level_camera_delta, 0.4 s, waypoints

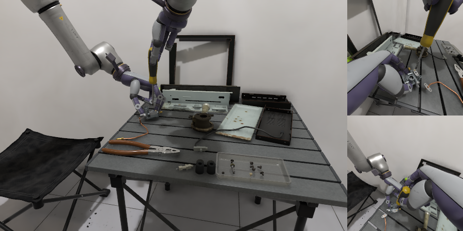R -58 119 668, -35 93 12, 4 -11 99, 18, tips 13 34 136, 24 69 138, 6 68 138, -11 28 71. L -82 297 710, 19 78 -60, -95 0 -31, 30, tips 17 -29 136, 24 -73 137, 6 -78 137, -11 -28 70. Camera 320, 0 40 91, 100 1 0

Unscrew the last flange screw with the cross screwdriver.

R500500500500537503485t502525491i500487496m500487494r500500500 L499505498500500500485t496479494i501505499m499517493r500500500
